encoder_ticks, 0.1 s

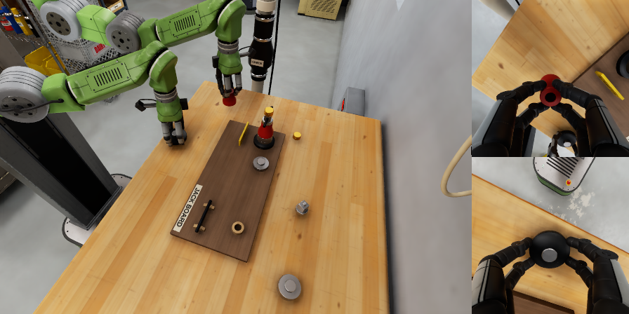R joints -39 13 50 40 47 -129 -34, 479 123 22, -1 0 -100, -50 87 0, 52, tips 19 -35 146, 18 33 146, -18 32 146, -18 -34 146. L joints 13 17 50 46 121 147 -117, 586 311 88, 0 0 -100, 70 -71 0, 7, tips 21 10 145, 18 -14 145, -18 -7 144, -18 8 144. Torso joints 805. Base. Camera 845 -307 589, -21 58 -79, 93 37 2
1606,2194,2618,2501,2577,577,1657,52,19,-35,146,18,33,146,-18,32,146,-18,-34,146,2191,2239,2620,2566,3424,3719,716,7,21,10,145,18,-14,145,-18,-7,144,-18,8,144,805,0,0,2048

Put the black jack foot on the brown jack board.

1604,2191,2653,2491,2600,542,1682,37,19,-7,138,18,-8,130,-18,-8,129,-18,7,130,2191,2237,2624,2566,3422,3721,714,0,18,-12,132,18,21,124,-18,22,124,-18,-22,124,806,0,0,2048
